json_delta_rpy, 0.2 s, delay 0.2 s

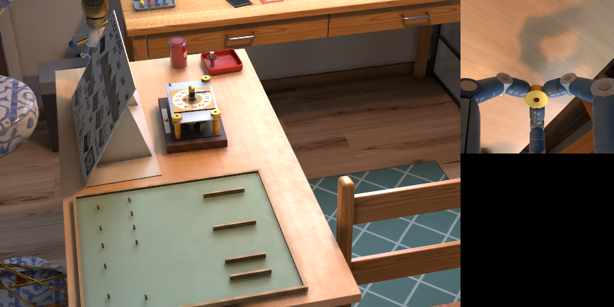R 404 393 22, 0 0 -100, -4 100 0, 19, tips 0 -18 132, 15 8 132, -15 9 132. Base. Camera 420 -1661 1183, 14 79 -59, 98 -19 -2

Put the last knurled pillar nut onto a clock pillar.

{"arm": {"position": {"x": 41.8, "y": -8.2, "z": 18.2}, "rotation": {"roll": 0.0, "pitch": 0.0, "yaw": 10.5}, "grip": 0.03}}
